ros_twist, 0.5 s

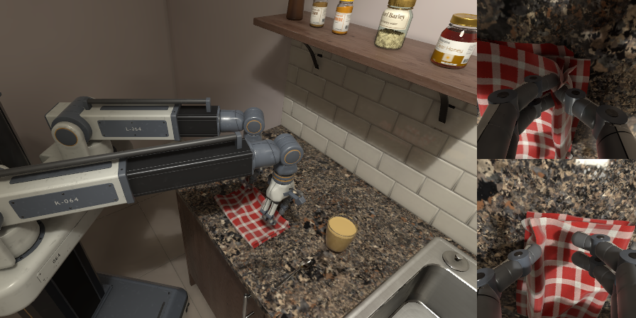R 663 130 65, -1 -1 -100, -60 -80 2, 31, tips 0 -24 145, 12 23 146, -12 24 146. L 558 259 61, -1 -1 -100, 74 67 -1, 0, tips 0 6 147, 12 -6 148, -12 -6 147. Camera 646 -485 744, -14 78 -61, 98 19 2

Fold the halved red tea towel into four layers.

right_twist: {linear: {x: 0.000, y: 0.000, z: 0.000}, angular: {x: 0.00, y: 0.00, z: 0.00}}
right_gripper: {position: 0.030}
right_thumb: {thumb_x: 0.000, thumb_y: 0.000, thumb_z: 0.000}
right_index: {index_x: 0.000, index_y: 0.000, index_z: 0.000}
right_middle: {middle_x: 0.000, middle_y: 0.000, middle_z: 0.000}
left_twist: {linear: {x: -0.051, y: -0.050, z: -0.021}, angular: {x: 0.00, y: 0.00, z: 0.00}}
left_gripper: {position: 0.000}
left_thumb: {thumb_x: 0.000, thumb_y: 0.000, thumb_z: 0.000}
left_index: {index_x: 0.000, index_y: 0.000, index_z: 0.000}
left_middle: {middle_x: 0.000, middle_y: 0.000, middle_z: 0.000}
